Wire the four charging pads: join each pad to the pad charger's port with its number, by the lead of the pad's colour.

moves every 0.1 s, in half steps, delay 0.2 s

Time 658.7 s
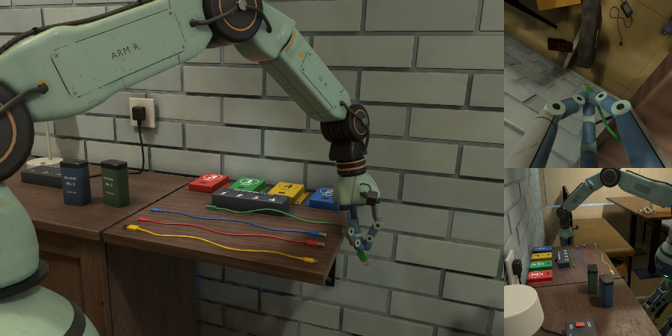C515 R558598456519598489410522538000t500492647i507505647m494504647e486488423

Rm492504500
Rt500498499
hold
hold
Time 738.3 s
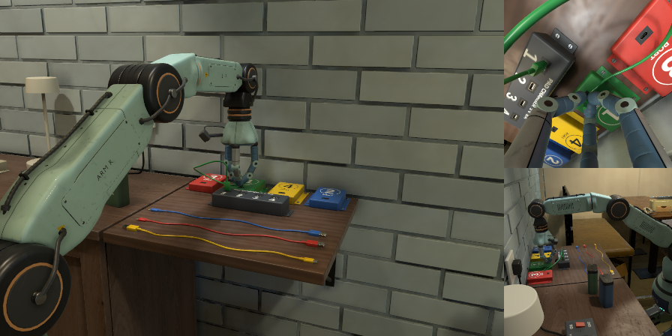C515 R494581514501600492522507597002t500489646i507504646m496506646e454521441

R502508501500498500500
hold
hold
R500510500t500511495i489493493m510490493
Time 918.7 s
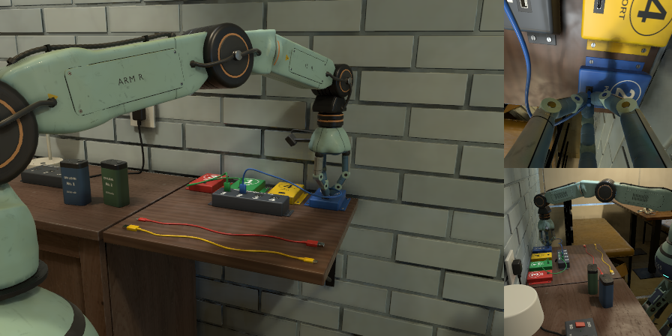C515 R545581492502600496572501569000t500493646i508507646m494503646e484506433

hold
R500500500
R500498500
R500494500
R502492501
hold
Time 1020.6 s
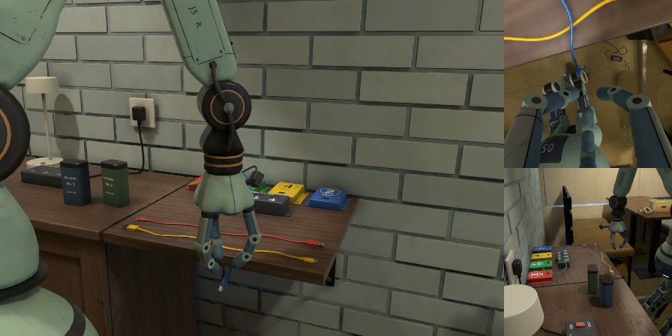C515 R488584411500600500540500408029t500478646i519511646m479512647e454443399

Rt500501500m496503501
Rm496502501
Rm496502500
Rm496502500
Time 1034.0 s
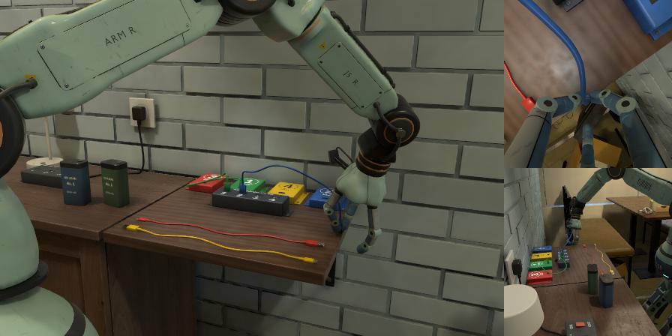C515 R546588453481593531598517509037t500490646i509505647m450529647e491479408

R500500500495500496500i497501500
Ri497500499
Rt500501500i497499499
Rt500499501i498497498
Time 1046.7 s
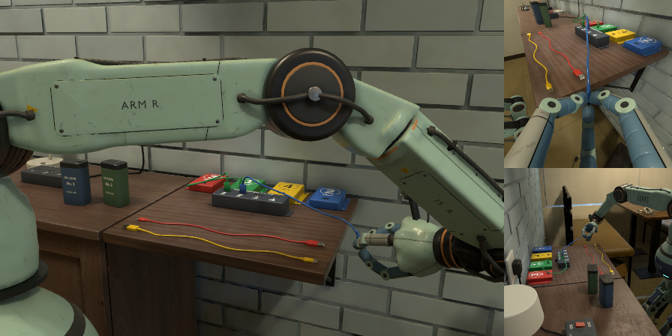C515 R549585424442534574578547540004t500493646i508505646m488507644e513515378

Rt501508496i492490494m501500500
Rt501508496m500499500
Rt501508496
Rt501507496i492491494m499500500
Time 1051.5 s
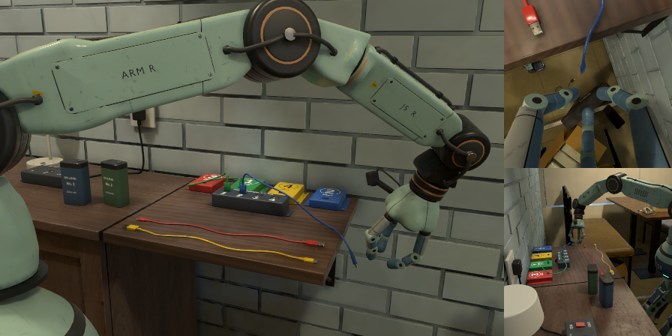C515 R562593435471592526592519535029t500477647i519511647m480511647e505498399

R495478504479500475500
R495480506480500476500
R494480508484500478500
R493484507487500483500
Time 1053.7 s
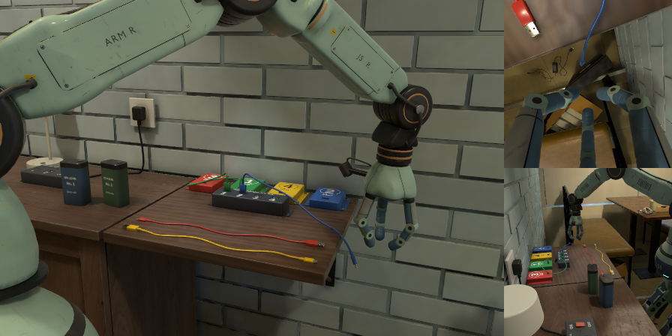C515 R561587436496600504594502534029t500477647i519511647m481511647e493480407

R498496506497466500500t500503498i495497498m505497498
R498496506496462502500t500501500i499500500m502499500
R498498503498464503500
R498498503498464503500
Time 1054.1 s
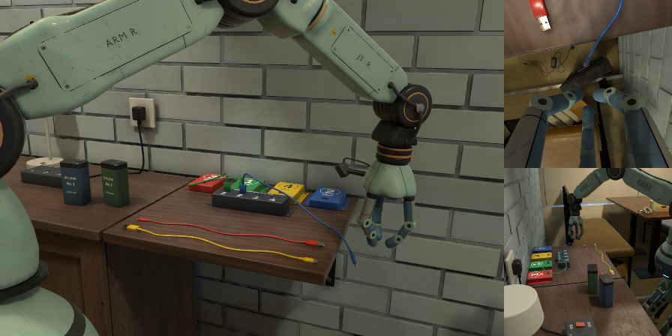C515 R560586437495600501584504554016t500484646i514508646m486508646e493482408

R496498505498462503500
R495500506498462503500
R496500505499464502500
R496500505499464502500
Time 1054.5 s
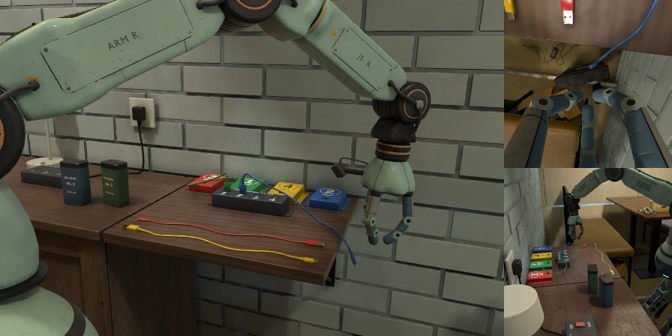C515 R559586438492600498565507575017t500484647i514508647m486508647e493483409

R496498505498464503500
R498498506496462502500
R498500506496462502500
R498500506498462503500
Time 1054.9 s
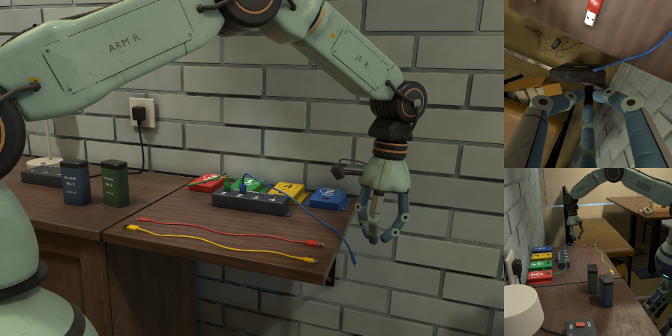C515 R559585439492599494542509591017t500484647i514508647m486508647e493484411

R496500505499464502500
R496502505499464502500
R496500505498464503500
R498500506500464507500
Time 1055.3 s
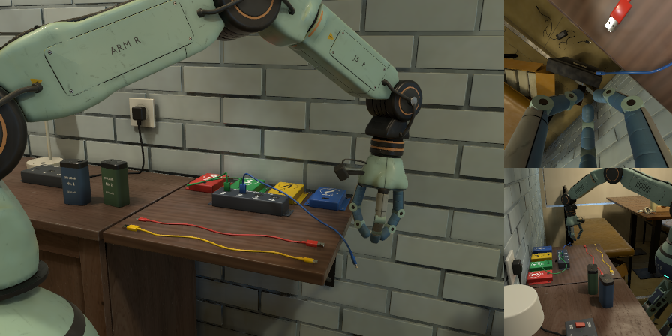C515 R558585440493599490514511598017t500484647i514508647m486508647e492485412

R498500506500464510500
R498502506500464510500
R500502507501464508500
R498504506501464508500
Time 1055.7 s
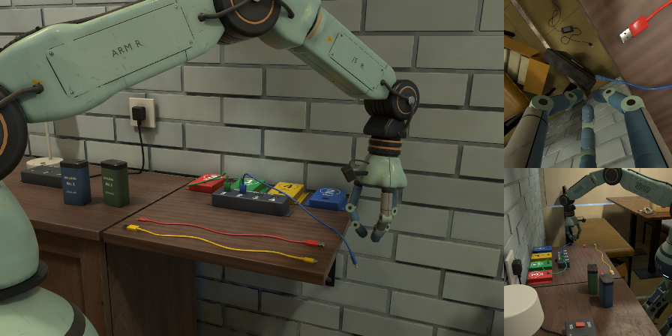C515 R558585441490599487485511598017t500484647i514509647m486508647e493488414

R498502506500464510500
R498502506500464510500
R498504506500466510500
R498504506500464510500
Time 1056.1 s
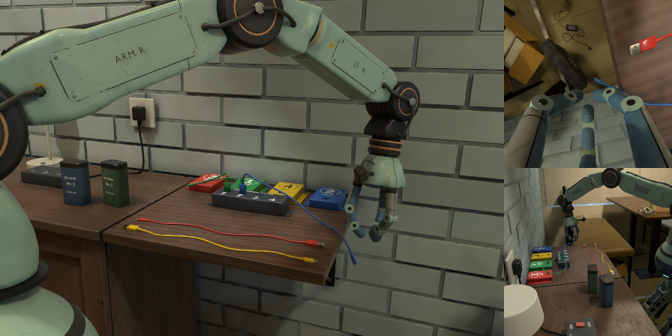C515 R557586443487598485458509590017t500484647i514509647m486508647e494492415

R498502506500464510500
R496504505500466510500
R495504506503464510500
R495504506503464510500
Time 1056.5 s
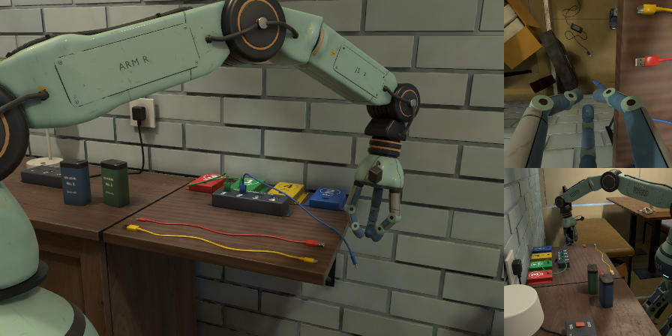C515 R557586444484597481434504575017t500484647i514509647m486508647e495497416

R495506504500466510500
R493508503497470510500
R493510503495476511500
R488518499490486510500
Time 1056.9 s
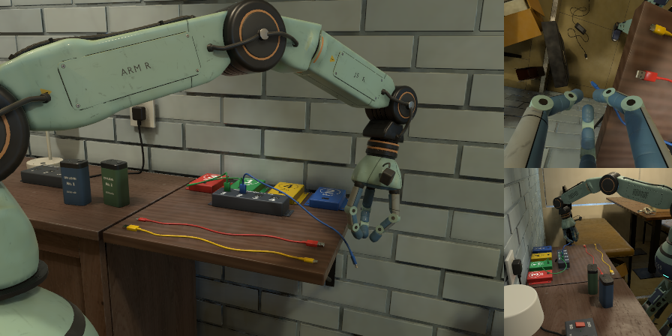C515 R555588445482596477417498555017t500484647i514509647m486508647e495500418

R484524498489496509500
R486522495490500507500
R492516494491500506500
R495508496
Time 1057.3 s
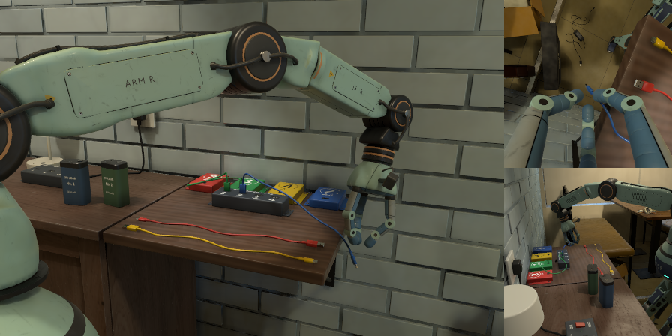C515 R553592444478592469412495548017t500484647i514509647m486508647e496509420

hold
hold
hold
R499504502
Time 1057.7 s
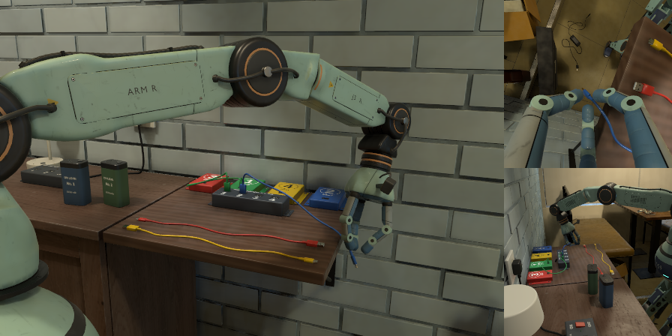C515 R552593444476591466413495548017t500484647i514509647m486508647e496511420

R497510500499500502500
R497516500498500503500
R498518499495500504500
R497518498
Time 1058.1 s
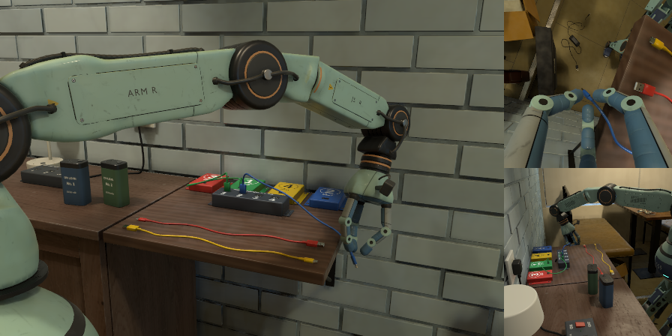C515 R551595444475590466413494548017t500484647i514509647m486508647e497514420

R496516499
R496510499
R497508498
R498504499
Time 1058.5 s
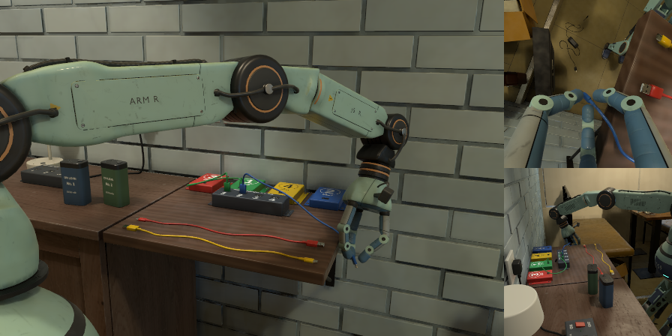C515 R550598443474590464413494548017t500484647i514509647m486508647e497517421

R500502500
hold
hold
Rt500505500i495497500m505497500
hold
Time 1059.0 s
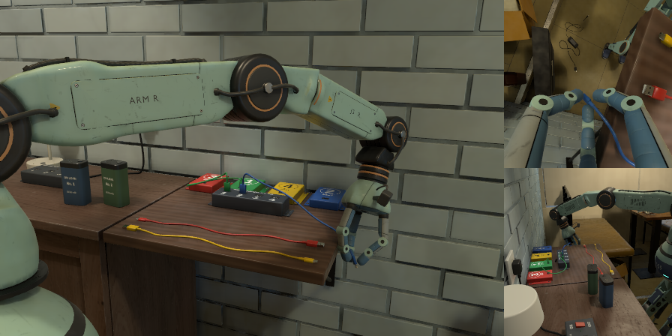C515 R550599443474590464413494548017t500484647i514509647m486508647e497517421

Rt500506500m505497500
Rt500506500i499499500m505497500
Rt500501499i498499499m502499499
Rt500503498i493496497m505497497
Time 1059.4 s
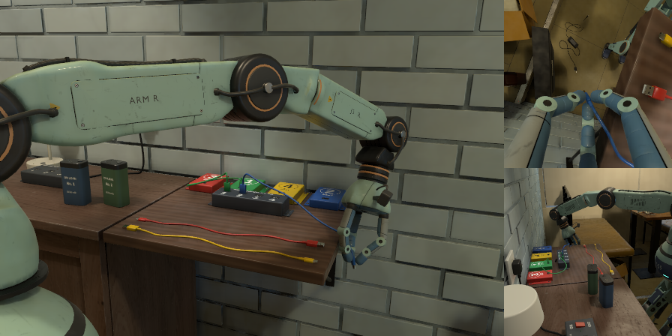C515 R550599443474590464413494548008t500489647i511507647m490506647e497517421

Rt500506496i488493493m509495494
Ri490493494m507496495
Ri492494495m507496496
hold
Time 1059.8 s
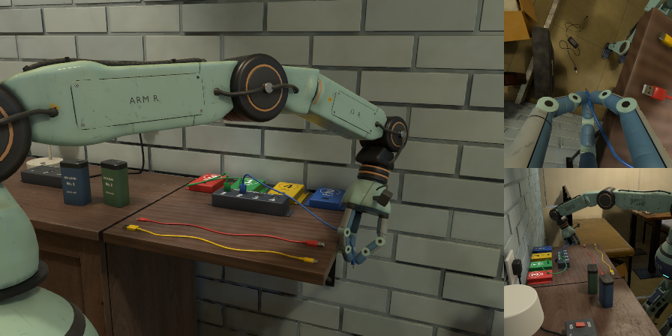C515 R550599443474590464413494548001t500491646i507506646m494503645e497517421

Rm504498498
hold
hold
hold
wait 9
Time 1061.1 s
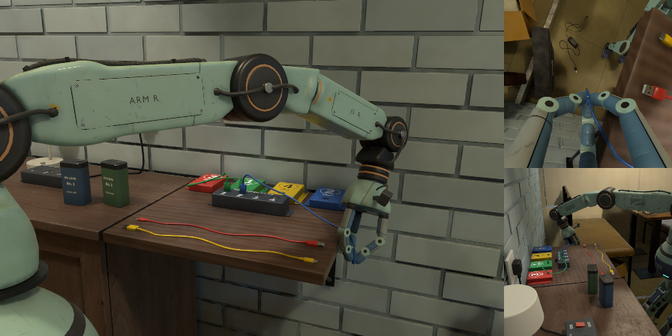C515 R550599443474590464413494548000t500491646i506506646m496502644e497517421

hold
hold
hold
hold
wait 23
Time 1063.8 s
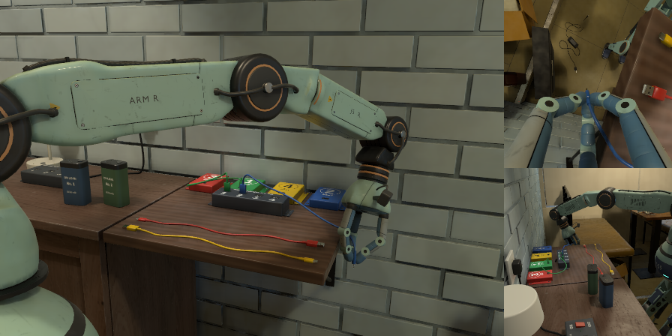C515 R550599443474590464413494548000t500491646i506506646m496502644e497517421

hold
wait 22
Rm498501501
Ri496496498m498501502
Rm498501502
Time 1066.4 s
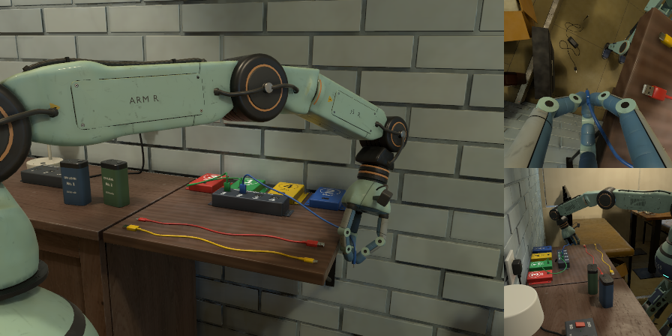C515 R550599443474590464413494548000t500491646i506506646m496502644e497517421

hold
hold
Rm501500499
hold
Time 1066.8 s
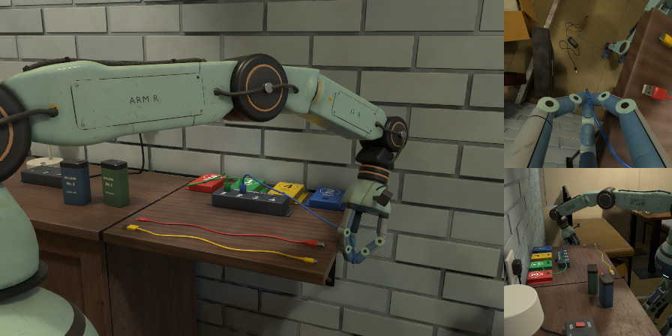C515 R550599443474590464413494548001t500492646i506507646m493504646e497517421

hold
hold
hold
R506484502505502496500
R512468504509504494500
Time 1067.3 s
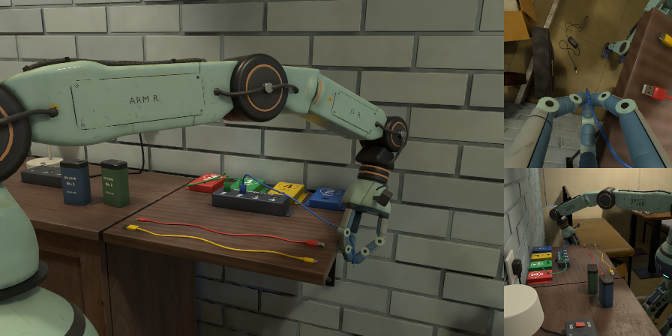C515 R550599443474590464413494548000t500492646i506507646m494504645e497517421

R510454510511510488500
R508448516513516485500
R504444518512520484500
R502446521510524483500
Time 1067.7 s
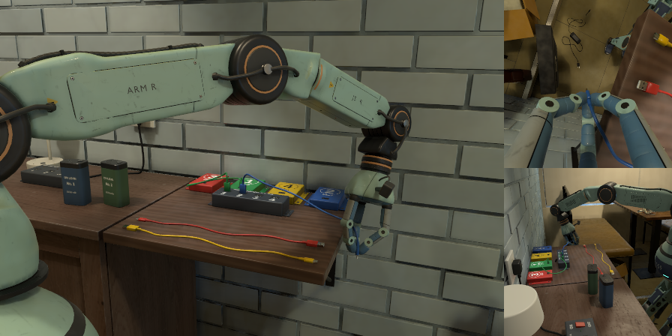C515 R552591445478593472415496553000t500492646i506507646m494504645e495503419

R501454526509526484500
R503464527508528486500
R503472527505530489500
R502474528506530492500
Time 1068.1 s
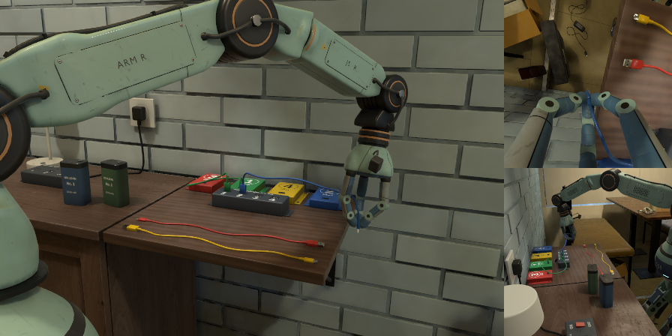C515 R553581450486597482426502568000t500492646i506507646m494504645e491491418

R500474530506530492500
R498476530503532492500
R495478534503532492500
R495482534503530492500
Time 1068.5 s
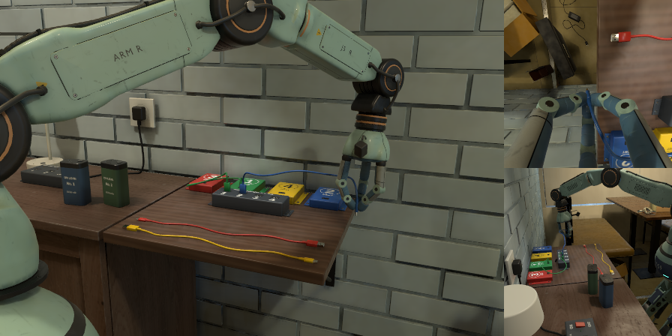C515 R553575457490599489445504583000t500492646i506507646m494504645e489489419

R494484533503530492500
R493484530503532492500
R493486530505532494500
R493490530505530494500
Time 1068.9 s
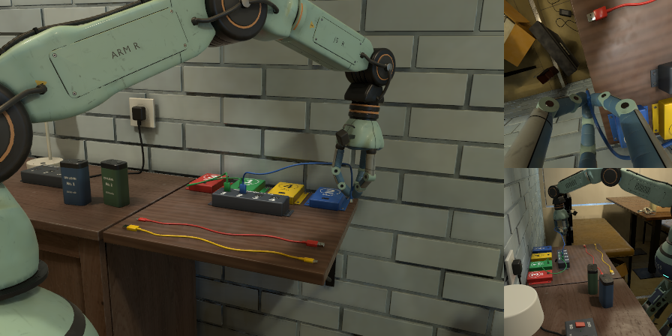C515 R552571464493600493466505594000t500492646i506507646m494504645e487487421

R493492530503530492500
R493492530503530492500
R495496531506532495500
R494500528508532496500
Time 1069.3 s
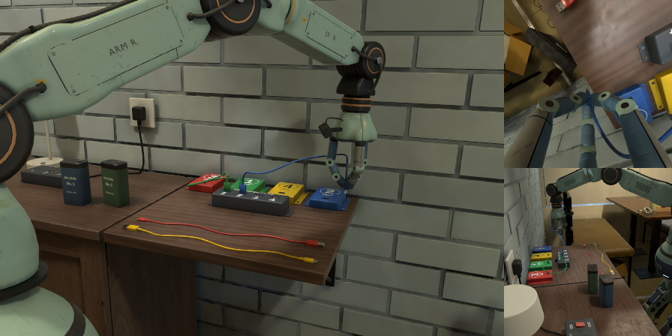C515 R551569471498600496490503599000t500492646i506507646m494504645e485485423

R493502527508532496500
R493504527508530496500
R491506526508530496500
R491506526508530496500
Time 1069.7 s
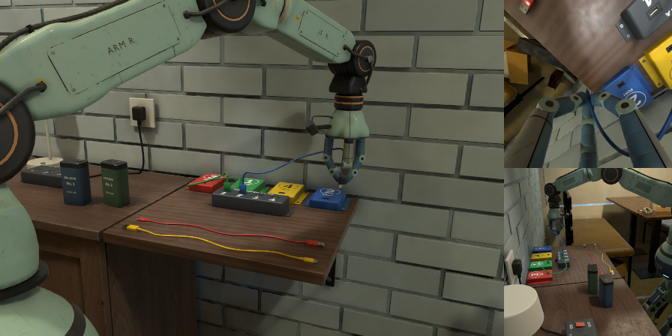C515 R550569477501600502514498599000t500492646i506507646m494504645e483484424

R490506525508530496500
R491506526508532496500
R491506526508532496500
R492508524508530496500
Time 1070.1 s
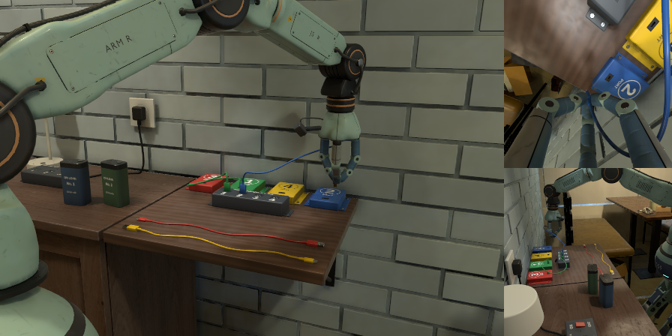C515 R548570483505600507537492593000t500492646i506507646m494504645e481483426

R494510523508530496500
R495512521508530496500
R496518519507528497500
R495526516503526500500
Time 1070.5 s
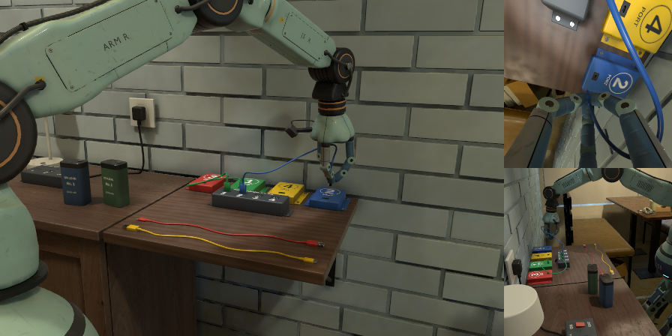C515 R546572489510599511558485580000t500492646i506507646m494504645e478482427

R496526512500520500500
R500520507501514498500
R500512503501508498500
hold
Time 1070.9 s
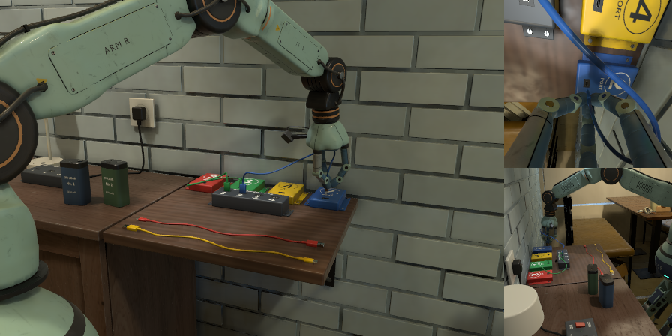C515 R546577492513599511571483569000t500492646i506507646m494504645e478485429

hold
R497502500499500502500
R497504500498500503500
R497506500498498503500
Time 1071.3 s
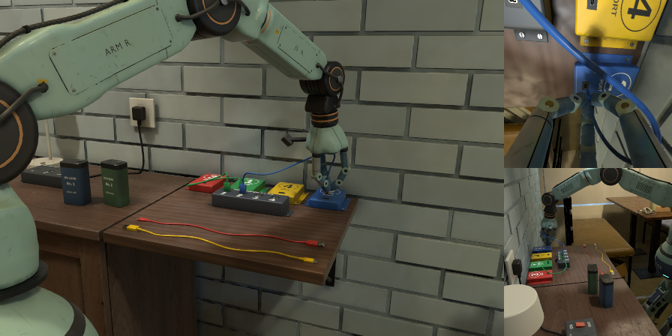C515 R546578492513599510572483567000t500492646i506507646m494504645e478486430

R497506500499498504500
R497506500499500504500
R499506502499500504500
hold
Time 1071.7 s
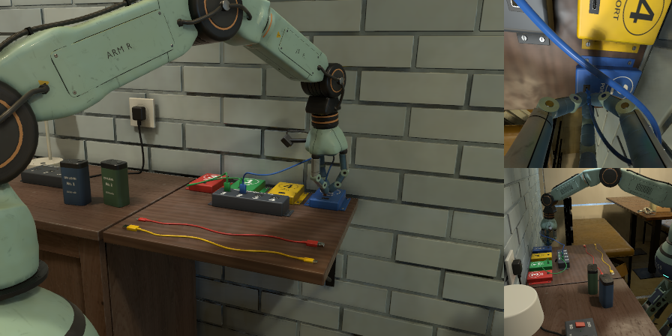C515 R545579492510599509572486568000t500492646i506507646m494504645e479488430

hold
hold
R501500498
R504500498
hold
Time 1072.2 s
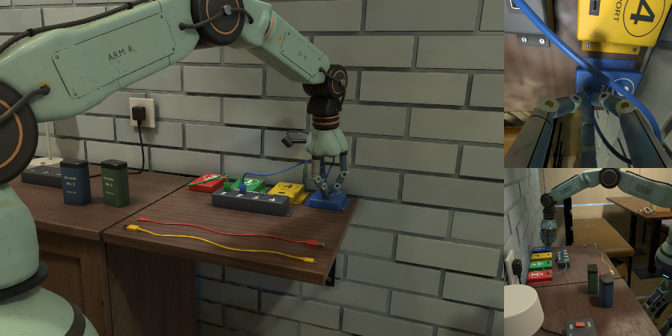C515 R545580492509599509572487568000t500492646i506507646m494504645e480489430

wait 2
R500502500
R500504500
R498504499
R498504499
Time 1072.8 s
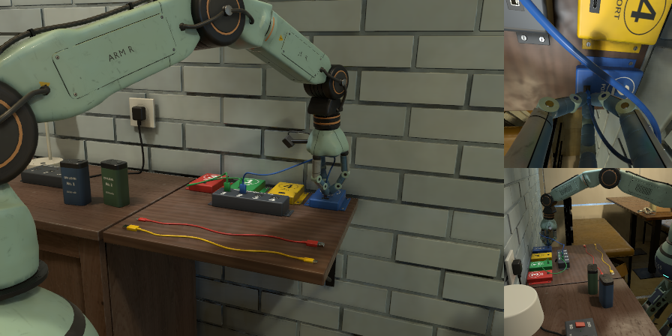C515 R545580492509599509572487568000t500492646i506507646m494504645e480489430

R500502500
hold
hold
hold
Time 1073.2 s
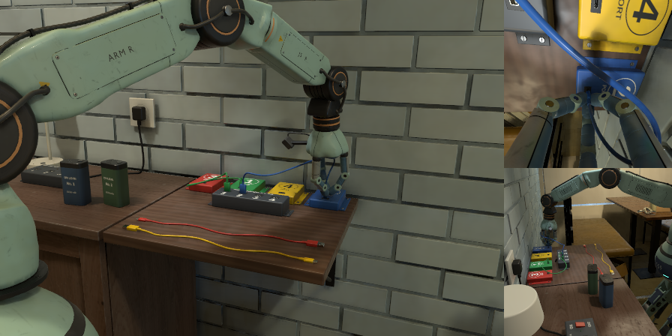C515 R545581492509599509572487568000t500492646i506507646m494504645e480489430

R502502501
hold
hold
hold
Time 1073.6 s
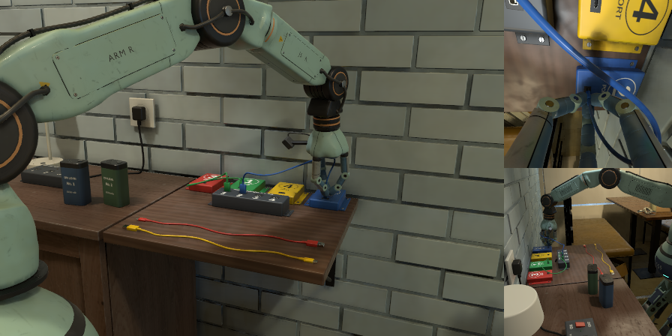C515 R545581492509599509572487568000t500492645i506507646m494504645e480490430

R500500500
hold
hold
R500498500498498496500
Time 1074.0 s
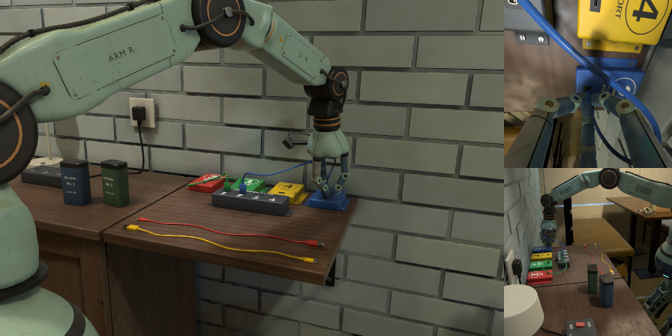C515 R545581492509599509572487568000t500492646i506507646m494504645e480490430

R500498500497498490500
hold
hold
R500500500
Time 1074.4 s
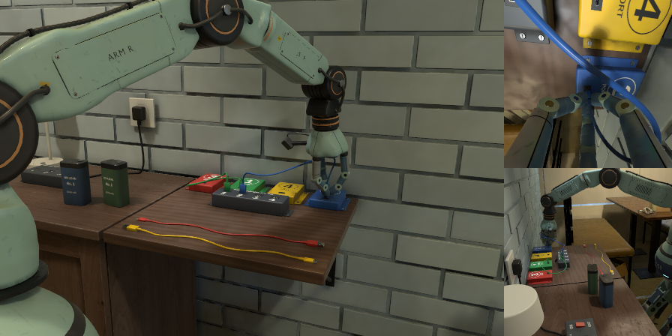C515 R545580492513599508571485569000t500492646i506507646m494504645e479488431

hold
hold
R500502500
R500504500
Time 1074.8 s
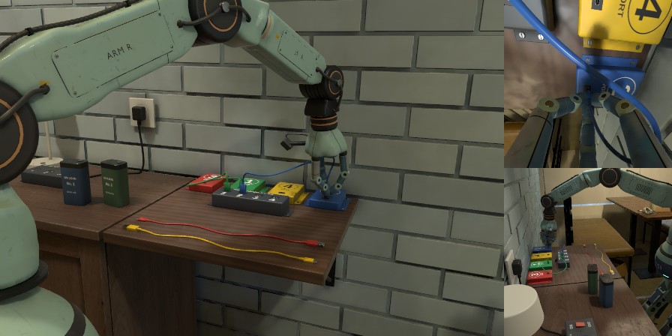C515 R545580492513599508571485569000t500492646i506507646m494504645e479488431

R500504500
R500504500
hold
hold
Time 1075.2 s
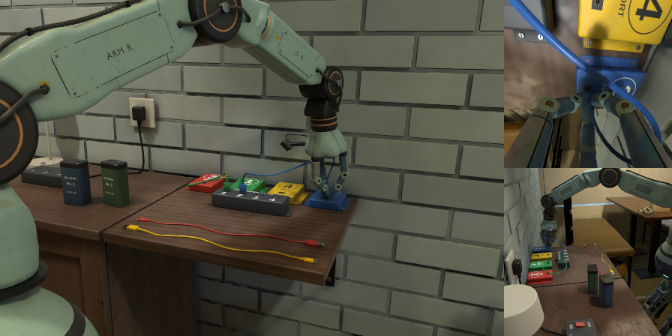C515 R545581492513599508571485569000t500492645i506507646m494504645e479488431

R500500500
R499498502
hold
hold
hold
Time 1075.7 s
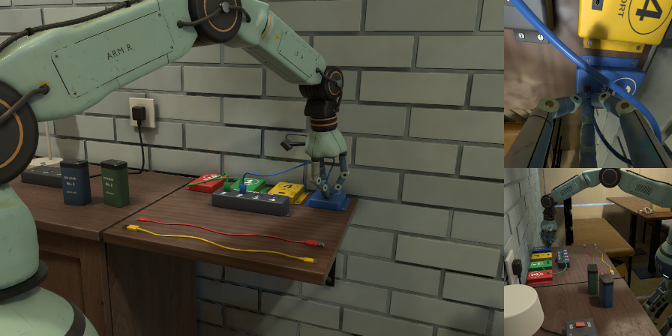C515 R545581492513599508571485569000t500492645i506507646m494504645e479488431

hold
R500498500
hold
hold
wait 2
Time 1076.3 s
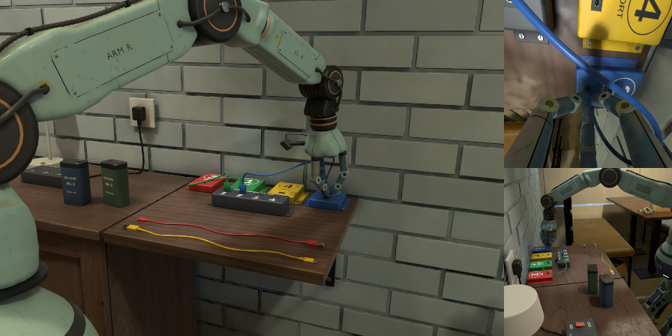C515 R545580492513599508571485569000t500492645i506507646m494504645e479488431

hold
hold
R500502500
hold
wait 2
